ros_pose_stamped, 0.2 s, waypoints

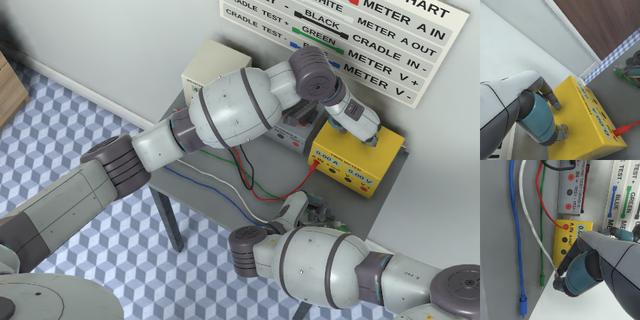R 612 -209 57, 36 -77 -53, 91 40 4, 0, tips 21 45 154, 24 72 156, 9 55 84. L 801 -169 145, 27 -1 -96, 1 100 -1, 19, tips 21 -32 152, 22 -89 154, 9 -54 91. Base. Camera 156 -221 1290, 36 20 -91, 49 -87 0
right_pose: {position: {x: 0.6115, y: -0.2094, z: 0.0572}, orientation: {x: 0.487, y: 0.726, z: -0.249, w: 0.416}}
right_gripper: {position: 0.0000}
right_thumb: {thumb_x: 0.0208, thumb_y: 0.0453, thumb_z: 0.1535}
right_index: {index_x: 0.0240, index_y: 0.0720, index_z: 0.1558}
right_middle: {middle_x: 0.0089, middle_y: 0.0546, middle_z: 0.0843}
left_pose: {position: {x: 0.8005, y: -0.1685, z: 0.1450}, orientation: {x: 0.002, y: 0.991, z: -0.007, w: 0.135}}
left_gripper: {position: 0.0186}
left_thumb: {thumb_x: 0.0209, thumb_y: -0.0323, thumb_z: 0.1518}
left_index: {index_x: 0.0221, index_y: -0.0885, index_z: 0.1540}
left_middle: {middle_x: 0.0088, middle_y: -0.0541, middle_z: 0.0905}
base: {forward: 0.0000, left: 0.0000, turn_left: 0.000}

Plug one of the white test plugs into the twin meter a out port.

right_pose: {position: {x: 0.6191, y: -0.2040, z: 0.0573}, orientation: {x: 0.446, y: 0.752, z: -0.223, w: 0.431}}
right_thumb: {thumb_x: 0.0218, thumb_y: 0.0518, thumb_z: 0.1515}
right_index: {index_x: 0.0249, index_y: 0.0660, index_z: 0.1538}
right_middle: {middle_x: 0.0089, middle_y: 0.0544, middle_z: 0.0843}
left_pose: {position: {x: 0.8010, y: -0.1668, z: 0.1320}, orientation: {x: 0.003, y: 0.991, z: -0.001, w: 0.131}}
left_gripper: {position: 0.0243}
left_thumb: {thumb_x: 0.0218, thumb_y: -0.0274, thumb_z: 0.1530}
left_index: {index_x: 0.0221, index_y: -0.0886, index_z: 0.1549}
left_middle: {middle_x: 0.0088, middle_y: -0.0542, middle_z: 0.0903}
